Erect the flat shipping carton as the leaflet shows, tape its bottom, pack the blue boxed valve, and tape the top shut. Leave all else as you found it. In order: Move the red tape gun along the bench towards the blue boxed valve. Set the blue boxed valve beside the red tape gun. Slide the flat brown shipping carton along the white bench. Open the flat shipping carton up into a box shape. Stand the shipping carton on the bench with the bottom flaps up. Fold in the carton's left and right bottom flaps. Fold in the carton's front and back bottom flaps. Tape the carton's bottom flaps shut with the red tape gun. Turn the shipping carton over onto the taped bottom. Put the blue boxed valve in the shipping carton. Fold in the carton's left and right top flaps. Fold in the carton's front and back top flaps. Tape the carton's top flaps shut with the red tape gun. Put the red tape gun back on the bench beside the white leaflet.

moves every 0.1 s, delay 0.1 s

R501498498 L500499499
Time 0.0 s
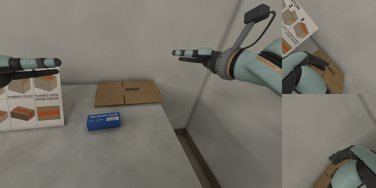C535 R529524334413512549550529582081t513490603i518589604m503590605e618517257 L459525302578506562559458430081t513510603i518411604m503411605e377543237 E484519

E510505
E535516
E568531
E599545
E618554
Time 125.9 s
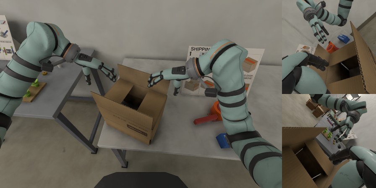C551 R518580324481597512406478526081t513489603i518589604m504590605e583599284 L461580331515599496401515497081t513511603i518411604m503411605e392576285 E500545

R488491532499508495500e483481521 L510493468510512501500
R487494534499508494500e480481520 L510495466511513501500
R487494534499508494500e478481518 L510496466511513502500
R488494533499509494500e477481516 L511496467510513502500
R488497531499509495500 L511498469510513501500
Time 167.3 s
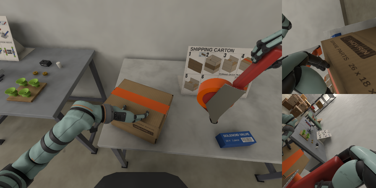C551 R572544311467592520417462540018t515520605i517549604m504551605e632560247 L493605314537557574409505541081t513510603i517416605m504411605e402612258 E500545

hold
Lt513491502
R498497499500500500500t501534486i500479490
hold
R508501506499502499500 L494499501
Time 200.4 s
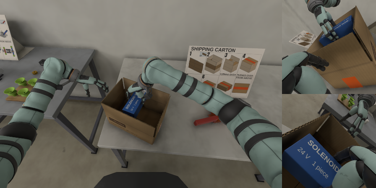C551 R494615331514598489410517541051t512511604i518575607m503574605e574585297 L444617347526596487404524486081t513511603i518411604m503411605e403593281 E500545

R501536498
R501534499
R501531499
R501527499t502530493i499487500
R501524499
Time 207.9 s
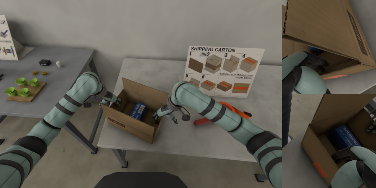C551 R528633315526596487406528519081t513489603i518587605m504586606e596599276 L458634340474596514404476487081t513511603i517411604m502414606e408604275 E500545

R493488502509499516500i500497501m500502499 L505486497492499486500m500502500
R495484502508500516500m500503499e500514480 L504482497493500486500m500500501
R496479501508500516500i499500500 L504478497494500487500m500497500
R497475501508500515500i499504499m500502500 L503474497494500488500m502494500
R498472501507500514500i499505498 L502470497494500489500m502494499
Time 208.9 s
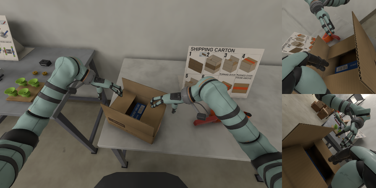C551 R522609321479597512405477520081t513489603i517585605m504590605e599605266 L463608335515599493402514489081t513511603i517411604m503411605e402596279 E500545

R491479524499506497500e490482530 L507480476507509500500
R489486529499507495500e485483529 L509487472509511501500
R487490531499508494500e481484529 L510492469510512502500e499506493
R487493533499508494500e478485527 L510495467510513502500e500508493
R486494534499508495500 L511496467510513502500
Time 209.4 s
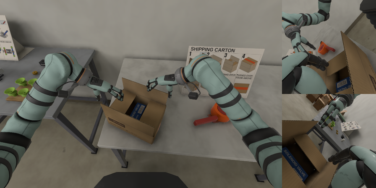C551 R518599336487599511406484531081t513489603i517585605m504590605e593595282 L467599322513599506401513508081t513511603i517411604m504411605e399596277 E500545

R486494534499509495500 L511497468511513502500
R487496532499509494500 L511499469510513501500
R487500528500507495500 L512502471509512501500
R488508522500506496500 L512509477508510501500e509514492
R490518515500505496500 L512518483506508501500e513520488
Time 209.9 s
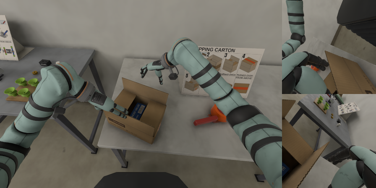C551 R511598354499600509411495545081t513489603i517586605m504590605e580585295 L473598306514597522406506533081t513511603i517411604m504411605e399599273 E500545

R493529505501503498500 L512529491503505501500e516525482
R495532498501502499500 L510532498502502500500
R498519497 L507518499501501500500
L502504499
L500499499
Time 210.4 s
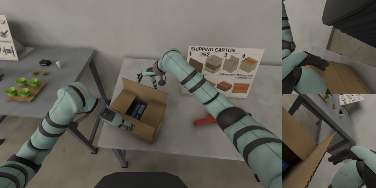C551 R507611358503600508414499551081t513489603i517586605m504590605e574590294 L478611302515595527409502541081t513511603i517411604m504411605e406610265 E500545

hold
hold
hold
hold
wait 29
R495499487501499500500 L508499511504499498500
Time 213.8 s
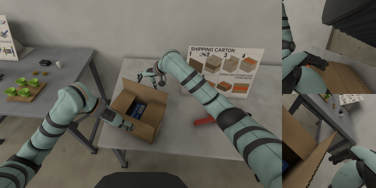C551 R507611358503600509414498550081t513489603i517587605m504590605e574590294 L478612302515595527409502541081t513511603i517411604m504411605e406610265 E500545

R490500476 L516499522508499496500
R490501474502499499500 L519501523511499495500
R492503474502499499500 L519504522513499494500m499499500e532518490
R493507474502500499500e500514490 L517508520514499493500e535521483
R493510475502500499500t506499500i501502499 L517512518515499493500m497501500e532520477
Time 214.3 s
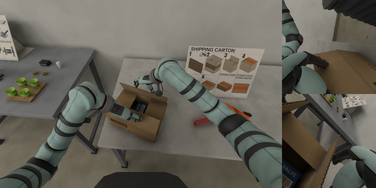C551 R503613346505599512413498549081t506491603i517588605m504590605e576594291 L487613314523587543409504541081t513511603i518410604m508409605e417615264 E500545

R494513477502500499500t510498500 L516515514516499493500m496502500e524517474
R496516480503500499500t511498500i502502499 L514518511516499493500m496502500e515514472
R498518485502501499500t512499500i502503499 L512519508515498492500t498496501m496501500e508511472
R500517491502501499500t512500501 L511517506513498491500t497494502m498500500e504508474
R502515498502500499500t511500500i502504498 L510514504510496491500t498491503m500500501e502506477
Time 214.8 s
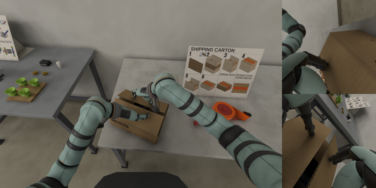C551 R501621337507598517413498549081t510489602i517587605m504590605e577602284 L495622321533568566409505541081t513517601i517410604m502411605e427624251 E500545

R505513503501500499500t509500500 L509510503507494491500t500490503i501501500e501505481
R507509507t507500499i500502499 L509506503504492492500t503490503m501500500e502504485
R508506510501501500500i499501499 L509502503501489493500t505491503m501500500e504503487
R507504511 L507501503500487495500t507492503i500499500e508503488
R506502509t497501500 L506501504500485497500t508494503e512503488
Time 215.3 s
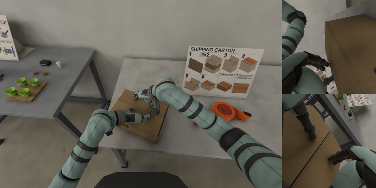C551 R503626341509598519413498549081t523488602i518587605m504590605e578603283 L499625324529557577405514526081t507510602i518412604m503411605e429626241 E500545

R506501508t494502501i500504499 L506502505500484500500t510494503e515503490
R505501506t493503501 L505503505500485503500t510495502e518502491
R503501505t495503501i500504498 L504506504500486506500t511496502e519502493
R503500504t492504501i500504499 L504508503500488508500t511497501e517501496
Rt497503501 L502506502500493505500t511498501e511501498
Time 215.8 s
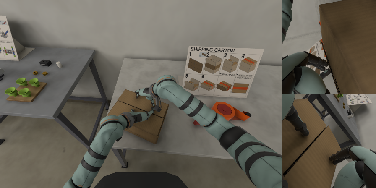C551 R505626344509598519413498549081t518489602i518588604m504590605e578602283 L500627327504557582400508499081t510507604i517410604m503410605e437627237 E500545

Rt499501501i500502499 L501502500500497502500t511499501e504500499
Rt496499501i500499500 Lt510500500i502502501e501500499
Rt498498501 Lt510500500
Lt509501500i503503501
Rt501499500
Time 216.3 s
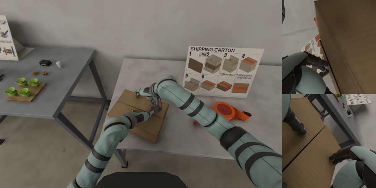C551 R505626344508598519413498549081t512490603i518589604m504590605e578602283 L500627327499556582400505495081t512508604i516409604m503410605e440627236 E500545

Lt509502500
R501494501500499500500
R505483505 Li503503502
R509474507500498500500 Lt509502499
R510471508500498500500t499500500 Lt509503499i503504501
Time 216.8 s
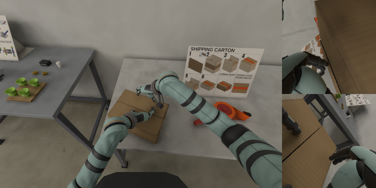C551 R506623345508598520413498548081t513489603i518589604m504590605e579601285 L500627328499556583400505495081t513509604i517410604m503410605e440627236 E500545

R515476505501501498500i500497501
R524491495502507495500t500505501i500494502m500498500 Lt510503499
R534505486503513492500t500501500
R543511481505518489500t500504501i500495501m500495500
R548513479506520487500t500507501i500495500m500491500e524511475 Li502500500
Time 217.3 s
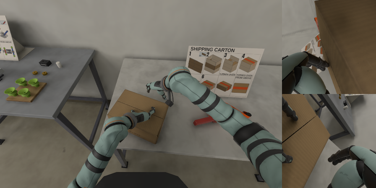C551 R521616344519596522419503559081t513492604i518584606m504588605e587596284 L500627327499557582400505495081t513510603i518413605m503410605e440627236 E500545

R550514479507521487500t500508501m500489500e521512472
R550515479507521487500t500511500i500493499m500492500 Li502499500
R550515479508521487500t500509500i500496500m500495500
R550514479509521487500t500509500i500495500m500495500 Li502499500
R551514479509521487500t500505500i500494500m500495500 Li502499500
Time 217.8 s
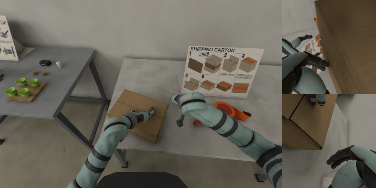C551 R550625332549584521450507586060t513504605i518576605m504576605e600602268 L500627328499556583400504495081t513510603i518412605m503410605e440627236 E500545

R549514480509520488500i500495500m500495500
R542512483509517489500t500502500i500498500m500499500 Li502499500
R531509487507512491500t500511499i500494500m500496500
R515504493504506495500t499500500i500499500m500499500e505499491
R503500498501502498500t500499500m500498500
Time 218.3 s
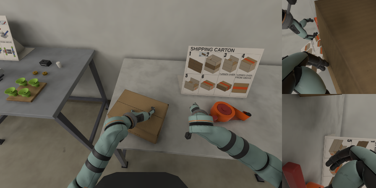C551 R573631324568571515478500598045t513513604i518569605m504571605e607605252 L500627328498556583400504495081t513510603i518411604m503410605e440627236 E500545

Lt509503499i502499500
hold
Rt500499500 Lt508503498
hold
R498498499
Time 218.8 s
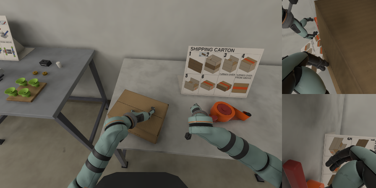C551 R573631324569571515479500598048t513509605i518570605m504570605e608605252 L500627328498557582400504495081t513510603i518411604m503410605e440627236 E500545

L498502499t503502499
Lt501501499
Lt503501499
Lt500501499
Lt505501500i502500500
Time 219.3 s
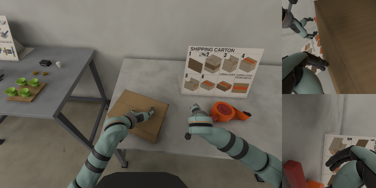C551 R573631324569571515479500598048t513509605i518570605m504570605e608605252 L500627328498557582400505495081t511510602i518410604m503410605e440627236 E500545

R500500500 Lt503501500
R508511501500499500500 Lt506501500
R516522502500498500500
R517525501
R515523501500499500500 Lt506500500
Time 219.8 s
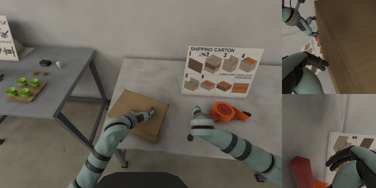C551 R577636324569571516478500598048t513509605i518570605m504570605e611602250 L500627328498557582400505495081t510510602i518411604m503410605e440627236 E500545

R511521502e508492499 Lt502499500
R508518501
R504509501 Lt506500501
Lt507500501i503500500
R499498499 Lt507499501
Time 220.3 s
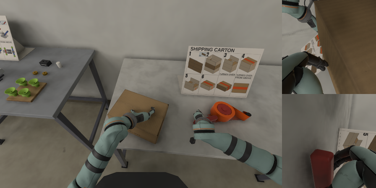C551 R583647325569570516477500597048t513509605i518570605m504570605e614600249 L500627328498557582400505495081t510510602i517411604m503410605e440627236 E500545

R499498499t500502500i500498500m500498500 Lt501499500
Rt500505500i500495500m500495500 Lt501498500
Lt505499500i503500500
Rt500504500i500495500m500495500 Lt506498500
Rt500504500i500495500m500495500 Lt505498501
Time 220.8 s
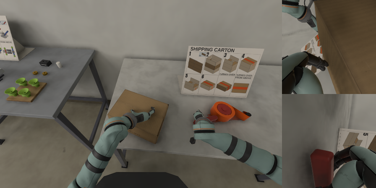C551 R583647325569571516477500597040t513513605i518566605m504566605e614600249 L500627328498557582400505495081t510510602i518411604m503410605e440627236 E500545

Rt500504500i500495500m500495500 Lt506498501
Rt500504500i500495500m500495500 Lt502497501
Rt500504500i500495500m500495500 Lt506498501
Rt500505500i500495500m500495500
Rt500505500i500495500m499495500 Lt507498501
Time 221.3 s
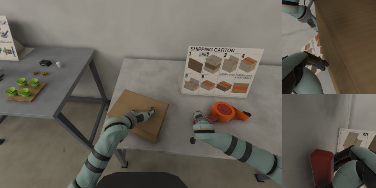C551 R583647325569571516477500597028t513518605i518558605m504558605e614600249 L500627328498557582400505495081t510510602i518411604m503410605e440627236 E500545

Rt500505500i500495500m499495500 Lt506497501
Rt500505500i500495500m500495500 Lt504497500
Rt499500500i500495500m500495500 Lt502497500i503501500
Rt500506498i500497499m500498499
Rt501518494i500490496m500495497 Lt506497501
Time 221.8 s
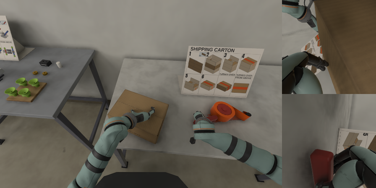C551 R583647325569571516477500597020t513521605i518553606m503553606e614600249 L500627328498557582400505495081t510509602i518411604m503410605e440627236 E500545

Rt503530488i499484493m501492496 Lt507497501
Rt504532486i499481492m501490496
Rm501489495
Ri499480491 Lt503497501
hold
Lt507497501i503500499
Li503499499
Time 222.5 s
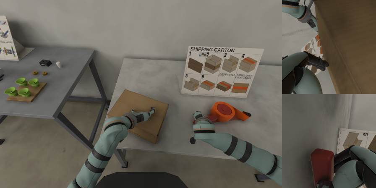C551 R583647325569571516477500597016t513524604i517552605m504553605e614600249 L500627328498557582400505495081t510509602i518411604m503410605e440627236 E500545

Li503499499
R501492500 Li503498499
R506477501 Lt506497501i503498499
R510464502 Li503497499
R511460502 Li503497498
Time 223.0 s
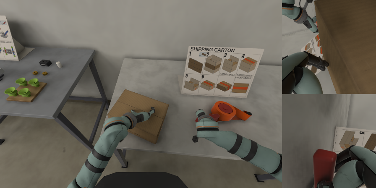C551 R585641326569571516477500597016t512524604i517552605m504554606e616598249 L500627328498557582400505495081t511509602i518411604m503410605e440627236 E500545

R511459502e514478502 Li503497498
R512459503 Lt505498500
R513459503m499486493
R515459503501500500500 Li502497498
R518459504500500501500 Lt506497501
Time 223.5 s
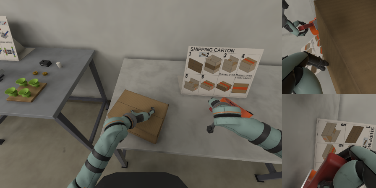C551 R592620327568571516477500597016t511524604i517552605m504554606e623586249 L500628328498557582400505495081t511509602i518410604m503410605e439627236 E500545

R522460505499500503500 Li502497498
R526463506499500506500t507530487m501487494e516455492 Li503497498
R530466506498501510500e515451486 Lt505498501i503497498
R533469507497501513500 Lt506498501i503497498
R534473508497500515500 Li503496498
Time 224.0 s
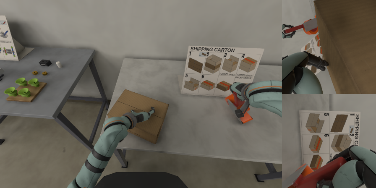C551 R607600331558580513477500597016t514524604i517552605m503553606e631564245 L500627328498557582400505495081t511509602i518410604m503410605e439627236 E500545

R534477507497500516500
R533477507497500516500 Lt505498500i503496498
R528474507497500516500 Lt504498500i503496498
R521470505497499515500t500530487m501490495 Lt505498500i503496498
R511467502498497513500e499493502 Lt504498500i503496497
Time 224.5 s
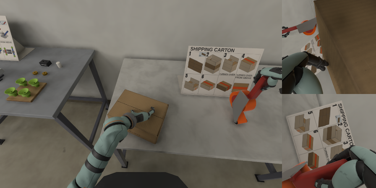C551 R624588335529595507476500597016t517524604i517552605m503551605e633545238 L500627328498557582400505495081t511509602i518410604m503410605e439627236 E500545

R498464498499495510500e499494501 Lt505498501
R485464494500492508500
R472467491501488507500 Lt502497501
R463470489502486505500t499530486 Li503496497
R457473487503484504500 Lt504498500i503496497
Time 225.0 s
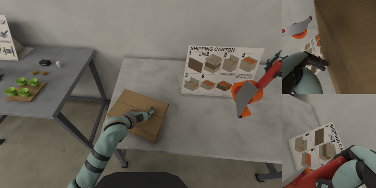C551 R617570333511599510461495592016t516524604i517552605m503551605e632541237 L500627327498557582400505495081t511508602i518409604m503410605e439627236 E500545

R453475486504483504500 Li503496497
R452476486504483504500
R453476487503483505500t499530487m501490495
R453476486503482505500 Lt506498501
R452476486504482504500
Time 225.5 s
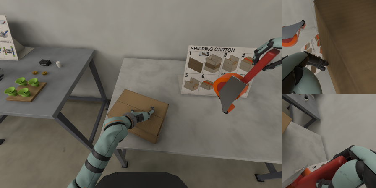C551 R592557326499598518435485575016t515524604i517552605m503552605e632540238 L500627327498557582400504494081t511508602i518409603m503410605e439627236 E500545

R452476486504483504500
R453477488504483505500e496488512
R453479490503484505500e497497520
R452482494503486504500
R451486500503489503500
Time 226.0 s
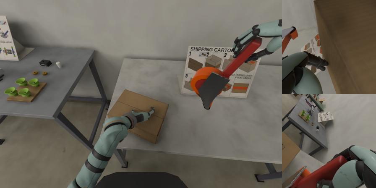C551 R566546321486596522417476550016t513524604i517552605m503553605e631534244 L500627328498557582400504494081t511508602i518409603m503410605e440628236 E500545

R451490506502492503500 Lt504498500i502496498
R450495512501495502500 Lt505498500
R449499517
R448501519 Lt505498501
R449502520t500529487m501488494 Lt506498501
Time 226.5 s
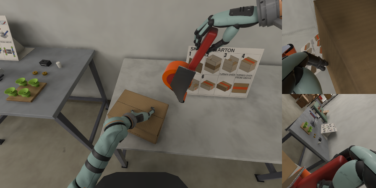C551 R539544327481596522412474540016t513524604i517552605m503553605e623541270 L500627328498557582400504494081t511508602i518409603m503410605e440627236 E500545

R450502520 L500501499t504498501i502497498
R449502520 Lt505498500i502497498
R449502520 Lt504498500i502497498
R449503518502500501500 Li503497498
R448504516t504529488m501486493 Lt506498501i503497498
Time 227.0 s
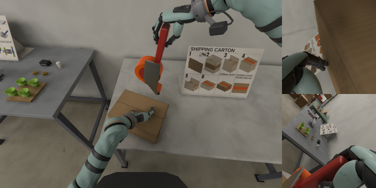C551 R512546339481596521412474540016t510524604i517552605m503554605e603542292 L500627327498557582400504495081t511509602i518409603m503410605e440627236 E500545

R448504514 Lt504498501i503497498
R447504512 Lt505498501i502497498
R447505509 Li502496498
R447507506
R448510503t506529488i500481492
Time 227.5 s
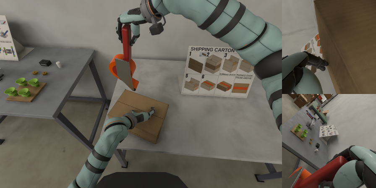C551 R484549347481596522412473540016t510524604i517552605m504554605e579541305 L500627327498557582400505495081t511508602i518409604m503410605e440627235 E500545

R450513500
R451517497
R453522493t505531487i494485493
R462521492 Lt506499500
R480511494t507531486i493485493 Lt505499500i502497498
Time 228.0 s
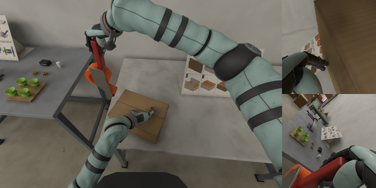C551 R458560347481596522412473540016t511523604i522550605m505554605e556544308 L500627327498557582400505494081t511508603i518409603m503410605e440627235 E500545

hold
Rt507530487i498482492
hold
Ri499480491 Lt506499500i503497498
Lt505498500i503497498
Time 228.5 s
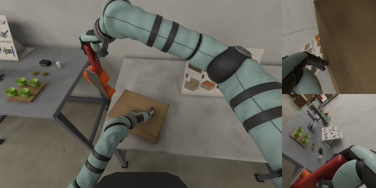C551 R455562346481595523412473540016t515524604i520552605m504553605e552546308 L500627327498557582400505495081t511508602i518409603m503410605e440627235 E500545

R501498498 Lt506498501i503497498
Lt505499501i502498498
Lt506499501i502498498
Lt505499500i502498498
Lt504498500i502497498
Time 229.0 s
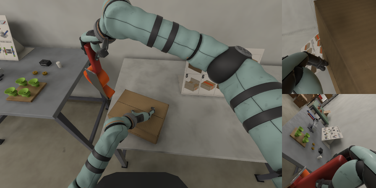C551 R455562346481595523412473540016t515524604i518553605m504552605e552546308 L500627327498557582400505494081t511508603i518409604m503410605e440627235 E500545

Lt505498500i502497498
R502509500498499500500t501530487 L500502499
R504524501494499499500 L500503499e492500504
R505528502492499497500 L501504499e489500507
R505523501492499495500 Li503498498e490499506
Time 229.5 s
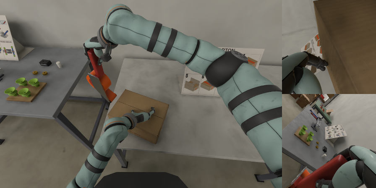C551 R456570346482597516412477541016t515524604i518553605m504552605e553549308 L500628327498557582400505495081t510508602i517409603m503410605e439627236 E500545

R505516500493499493500 L500503500t505498500i504498498
R505510499494499491500 L500504500t507499501e491499506
R506505498494500489500 Le490499506
R506501498494500487500t501530487m500489495
R505499498494500486500 Li505498498
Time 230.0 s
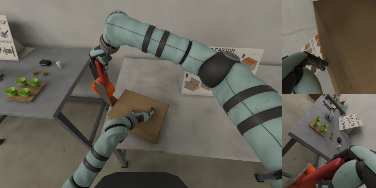C551 R459578346499600503409498541016t515523605i518551605m504551604e548549308 L500628327498556582400505494081t509508602i516409603m503410605e436627239 E500545

R505499497494500487500 Li505497498
R505498498496500491500 Li506497498
R504497499 Li506498498
hold
R503497498499501497500 Lt507499500
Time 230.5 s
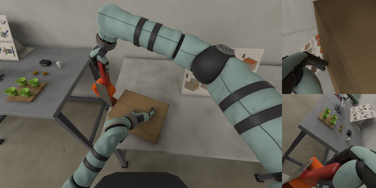C551 R461578345512599497409513540017t513524604i518553605m503554605e542544307 L501628327498557582400505494081t509508603i517409603m503410605e436627239 E500545

hold
R502498499
Li506498498
R503497499
R506491497500500499500 Li507498498
R510484496501500501500 Li507498499
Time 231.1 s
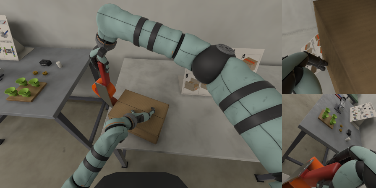C551 R461578345512599497409512541017t513524604i518553605m503554605e542544307 L501628327498556582400505494081t509508602i517409603m503410605e436627239 E500545

R513481495501500503500
R514482494502501504500
R515486493503501505500
R515488493502500506500
R515489493502500506500
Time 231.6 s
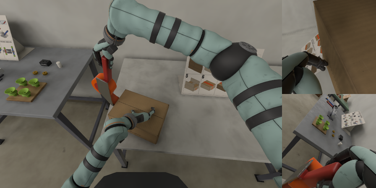C551 R467570342501600503409499541017t513524604i518553605m503554605e554543308 L501628327498556583400505494081t509508602i517409603m503410605e436627239 E500545

R515492494502500506500
R515494494502500505500 Li507498499
R514495494502500505500
R513496494502500504500
R514497493502500504500
